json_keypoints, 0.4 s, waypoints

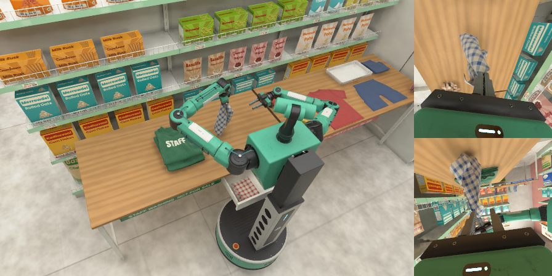R 545 -171 1053, 1 97 -26, -100 1 0, 33. L 599 45 1111, 19 -19 -96, 97 -14 21, 2. Base. Camera -528 764 2359, 56 -30 -77, -43 -90 4
{"right": {"points": [544.2, -287.2, 1084.5, 571.4, -171.5, 1053.4, 518.7, -171.2, 1053.3]}, "left": {"points": [576.8, 67.6, 1226.9, 609.8, 43.2, 1113.6, 588.5, 46.3, 1108.9]}, "base": [0.0, 0.0, 0.000]}

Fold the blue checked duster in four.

{"right": {"points": [543.6, -286.8, 1084.9, 570.8, -171.1, 1053.7, 518.1, -170.7, 1053.6]}, "left": {"points": [535.3, 80.4, 1286.8, 573.7, 50.7, 1176.6, 553.9, 51.4, 1171.4]}, "base": [0.2, 0.0, 0.000]}
